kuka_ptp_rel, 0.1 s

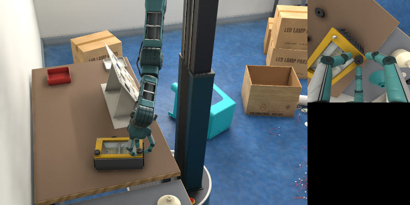R joints -70 37 40 -17 -113 -25, 248 378 100, 1 -1 -100, -7 100 -1, 40, tips 0 -28 153, 24 14 153, -24 14 153. Torso joints 844. Base. Camera 448 1442 1117, -19 -79 -58, -97 24 0

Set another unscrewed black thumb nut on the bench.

PTP_REL {A1 1.88, A2 0.67, A3 -1.23, A4 7.26, A5 -0.21, A6 10.92}
GRIP(40.1)
